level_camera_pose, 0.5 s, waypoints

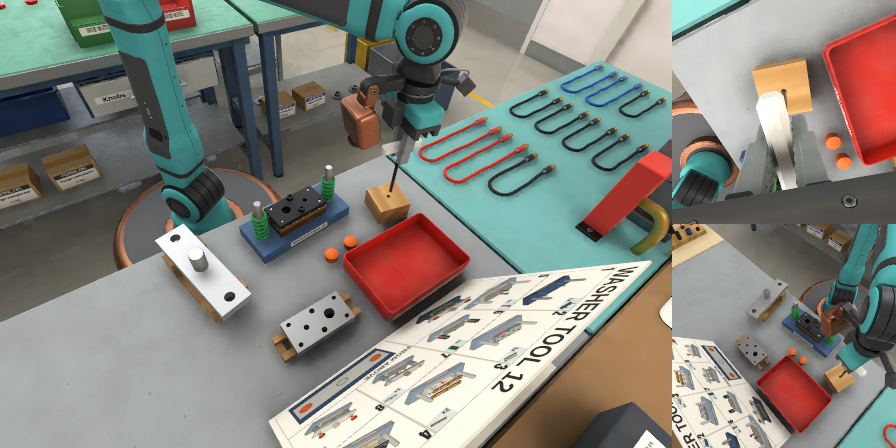R 143 419 516, 0 100 0, 41 0 -91, 15. Camera 575, 5 77 63, 100 -6 0
R536605379500600500541500409015

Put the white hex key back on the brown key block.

R535606379500600500538500407000
